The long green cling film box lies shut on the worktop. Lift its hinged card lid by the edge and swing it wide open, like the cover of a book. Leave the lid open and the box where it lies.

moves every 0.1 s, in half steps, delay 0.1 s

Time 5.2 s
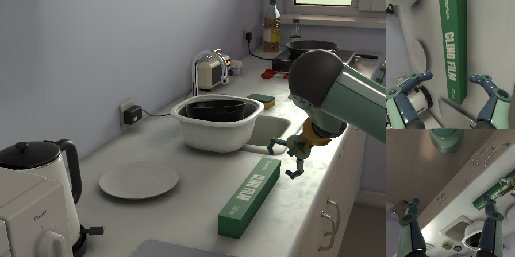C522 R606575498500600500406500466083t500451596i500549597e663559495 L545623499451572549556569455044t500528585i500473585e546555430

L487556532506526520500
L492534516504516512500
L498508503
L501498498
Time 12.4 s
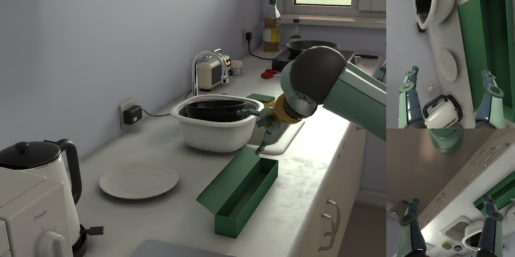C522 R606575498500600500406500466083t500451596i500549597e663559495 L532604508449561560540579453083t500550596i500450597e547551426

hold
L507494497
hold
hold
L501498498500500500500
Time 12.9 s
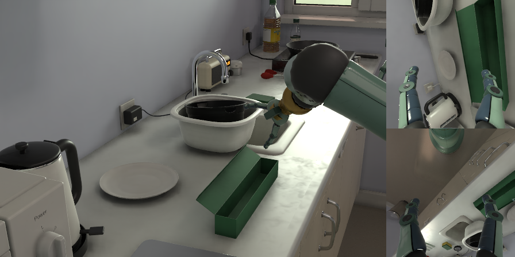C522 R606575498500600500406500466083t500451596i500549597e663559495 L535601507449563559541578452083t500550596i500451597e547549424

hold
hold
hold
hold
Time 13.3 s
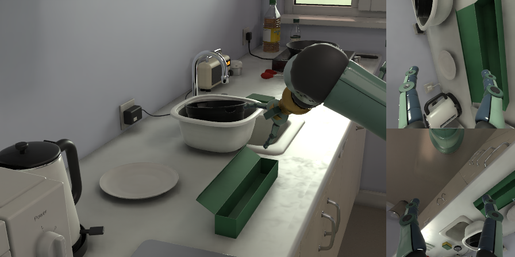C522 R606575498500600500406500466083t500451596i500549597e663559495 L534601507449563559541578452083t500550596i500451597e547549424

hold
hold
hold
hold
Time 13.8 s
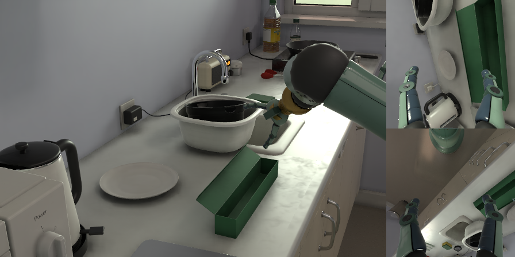C522 R606575498500600500406500466083t500451596i500549597e663559495 L534601507449563559541578452083t500550596i500451597e547549424

done
